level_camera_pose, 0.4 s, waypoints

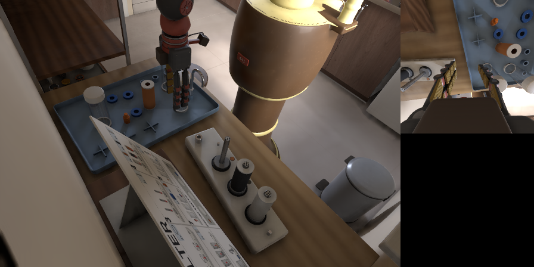R -31 546 597, 1 100 0, -48 1 88, 60. Base. Camera 720, 6 77 64, 100 -8 0
R492636399501600500452501588060 B500500500

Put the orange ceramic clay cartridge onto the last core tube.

R468643429500600500452500588060
